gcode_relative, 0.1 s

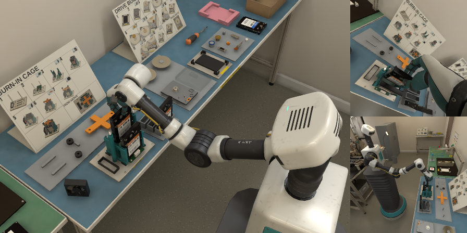R 647 -263 1107, -8 0 -100, 98 -15 -8, 14, tips 15 32 124, 24 62 125, 6 61 125, -10 42 56, -22 42 51. Base. Camera 47 525 2154, 29 -60 -74, -90 -44 1

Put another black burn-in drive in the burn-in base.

G91 G1 X0.0 Y0.0 Z0.0 A0.0 B0.0 C0.0 S0.4
